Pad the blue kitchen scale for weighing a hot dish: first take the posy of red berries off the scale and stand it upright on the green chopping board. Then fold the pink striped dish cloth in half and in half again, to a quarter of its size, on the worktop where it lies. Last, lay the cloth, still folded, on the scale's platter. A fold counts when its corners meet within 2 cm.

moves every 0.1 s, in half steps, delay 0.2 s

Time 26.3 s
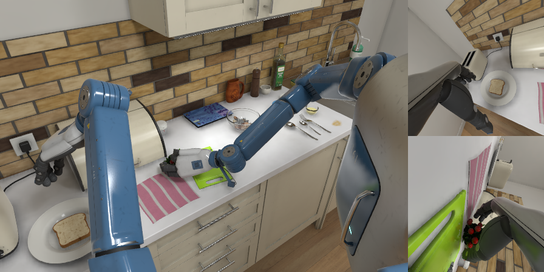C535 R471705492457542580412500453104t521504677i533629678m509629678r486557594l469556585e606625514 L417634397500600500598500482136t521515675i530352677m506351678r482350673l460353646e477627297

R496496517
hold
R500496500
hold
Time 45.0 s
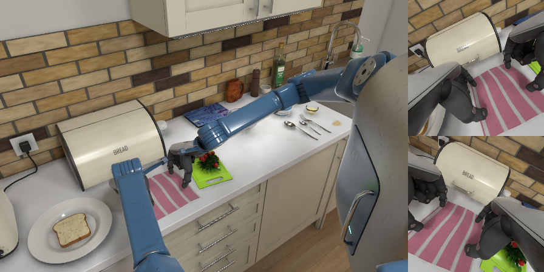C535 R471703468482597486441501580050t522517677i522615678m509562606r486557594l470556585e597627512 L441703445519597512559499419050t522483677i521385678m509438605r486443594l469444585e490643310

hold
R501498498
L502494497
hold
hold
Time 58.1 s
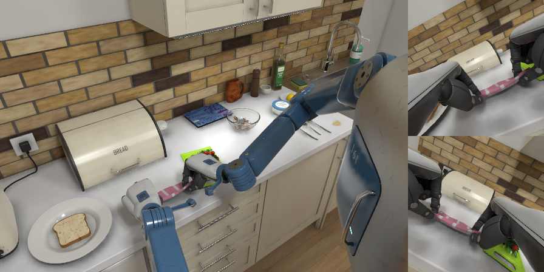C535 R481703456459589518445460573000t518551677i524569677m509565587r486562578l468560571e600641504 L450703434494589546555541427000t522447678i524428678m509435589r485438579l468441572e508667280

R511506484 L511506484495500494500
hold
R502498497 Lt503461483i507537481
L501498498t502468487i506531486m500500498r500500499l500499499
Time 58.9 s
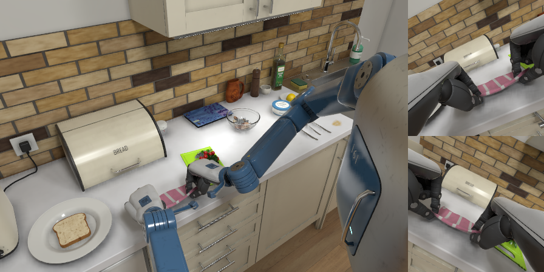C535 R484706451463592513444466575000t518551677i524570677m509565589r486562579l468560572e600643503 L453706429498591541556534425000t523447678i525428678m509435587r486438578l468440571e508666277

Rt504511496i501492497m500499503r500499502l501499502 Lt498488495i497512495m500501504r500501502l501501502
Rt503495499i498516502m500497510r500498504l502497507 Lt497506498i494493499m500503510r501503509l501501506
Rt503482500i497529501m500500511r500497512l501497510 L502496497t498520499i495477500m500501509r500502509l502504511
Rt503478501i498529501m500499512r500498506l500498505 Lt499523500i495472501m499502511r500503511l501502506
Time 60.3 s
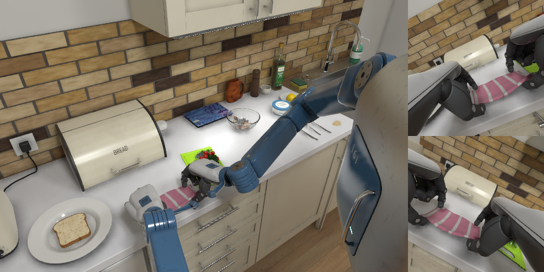C535 R484706451463592513444466575029t522531676i522602678m509562605r486557594l469555584e600642503 L453706429498591541556534425031t521470676i522398678m509438605r486443594l470444584e508666277

R510492485t499498501 L511492484
R518488474t500500501 L520488472
R526482467t500501500 L523482467500502500500
R525476468500498497500 L522476469497504500500e486486471
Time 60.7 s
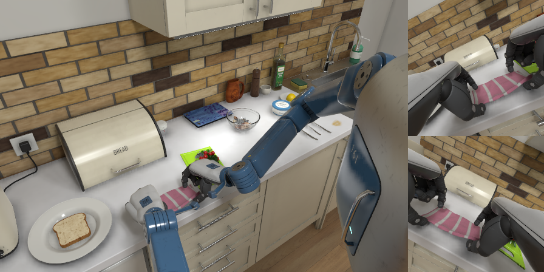C535 R485705450463592513443466575032t521529677i522602678m509562605r486557594l470555585e601643503 L454705427498591541556534425031t521470676i522398678m509438605r486443594l470445584e509667276

R519468484496490492500t500501499 L511468478491512499500
R510456500492482487500 L498458489485522497500
R505446518491474481500e507408556 L482448497479528495500
R502442526489470480500e509390560 L478444499478532497500
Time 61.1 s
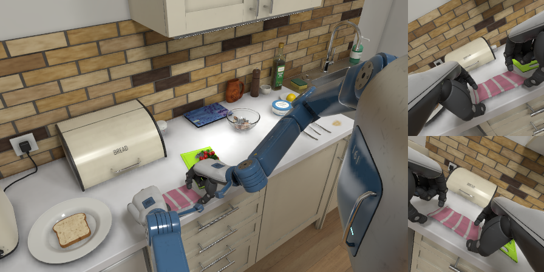C535 R490700445465593510440469573030t521530677i522602678m509562605r486557594l470555585e601643503 L458700422500593538553532421031t521470676i522398678m509438605r486443594l470445584e507665270

R500446527494468481500e513392555 L481446499480534501500
R502456521498466482500e513406544 L488456496482536505500
R501462520503466482500e514416536 L491464496484536506500
R499464522503466485500 L488466496485536507500
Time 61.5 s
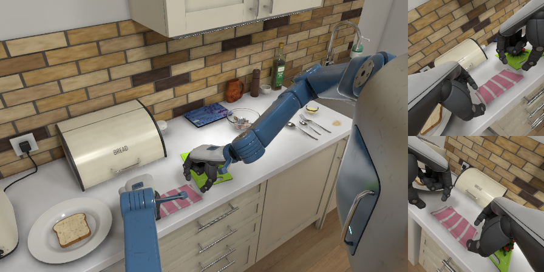C535 R490691450477597500423481560030t521530676i522602678m509562605r486557594l470555585e604624514 L454691422506597523534520408031t521470676i522398678m509438605r486443594l470445584e490647272

R497466525503466485500 L485468497484536508500
R496468527503464485500 L487468498484536508500
R496468527502466484500 L488468499484536508500
R497468525503468485500 L488468496487534508500
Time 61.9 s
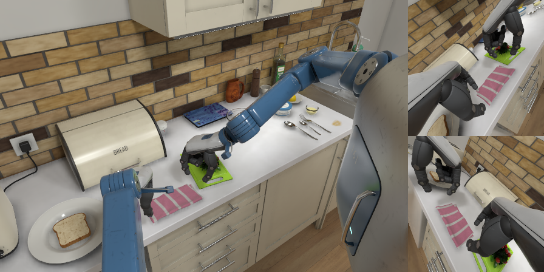C535 R491686454489599499409490540030t521530676i522602678m509562605r486557594l470555585e606609520 L451685420504599511509511401031t521470676i522398678m509438605r486443594l470445584e481635278

R498470520501472488500 L490472498488528506500
R498476513501480491500 L493478495491520506500
R500486507501490496500 L498488499496512502500
R500492500500496500500 L500494497
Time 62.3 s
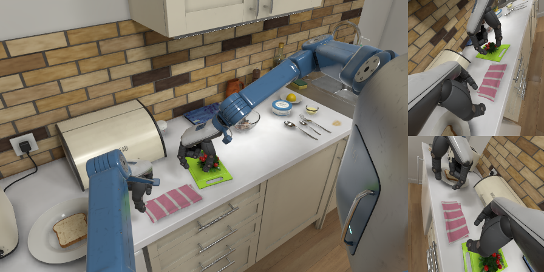C535 R490681459499600500402499519030t521530676i522602678m509562605r486557594l470555585e608599522 L448680420501600501487502401031t521470676i522398678m509438605r486443594l470445584e476626285

hold
hold
hold
hold
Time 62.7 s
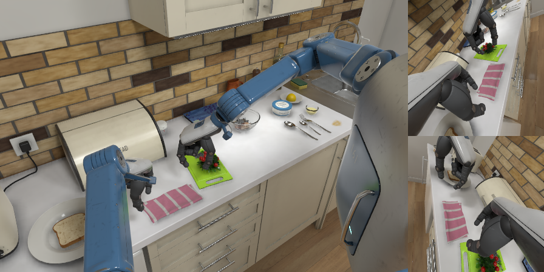C535 R490680460500600500401500516030t521530676i522602678m509562605r486557594l470555585e609597523 L448679420500600501484501401031t521470676i522398678m509438605r486443594l470445584e475625287

hold
hold
R501500498
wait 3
R487510505501498506500 L494512515494502501500
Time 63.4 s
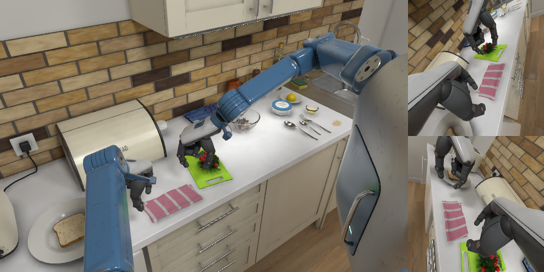C535 R490680460500600500401500516030t521530676i522602678m509562605r486557594l470555585e609597523 L448680420500600501484501401031t521470676i522398678m509438605r486443594l470445584e475625287

R468526514500496510500 L483528535489506502500
R449544523501494513500 L475542556485508504500
R440550529503492517500 L470550564484510506500
R442554527503492520500 L471554565481510506500e518466637
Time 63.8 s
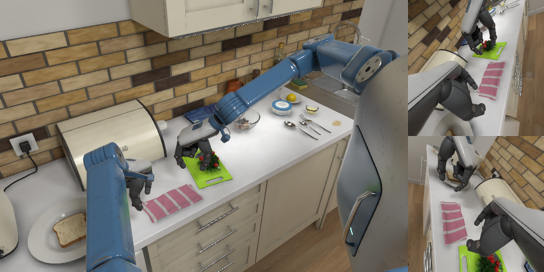C535 R486684462496600500401496515030t521530676i522602678m509562605r486557594l470555585e608598522 L446683424500600496481496402031t521470676i522398678m509438605r486443594l470445584e475624293

R449554523502492521500 L475556556483508507500e519454633
R462552515 L484550537490506508500e518462596
R481550506501498508500 L490548518e515482562
R491546499501500506500 L493544503
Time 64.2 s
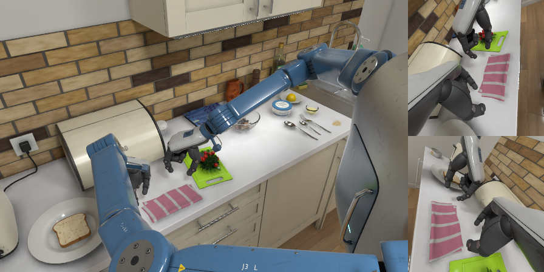C535 R473695468485599501401485509030t521530676i522602678m509562605r486557594l470555585e605606521 L440695436498598483475483405031t521470676i522398678m509438605r486443594l470445584e478618318

R498540496 L498540496
R501526498 L502524497
R502508497 L504508498500500503500
L503496500
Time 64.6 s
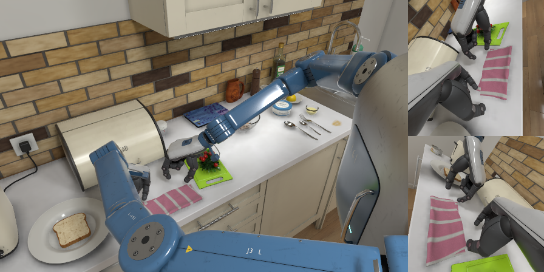C535 R471704468483599501402483508030t521530676i522602678m509562605r486557594l470555585e604612519 L438704437496598483475482405031t521470676i522398678m509438605r486443594l470445584e481617326

hold
hold
hold
hold
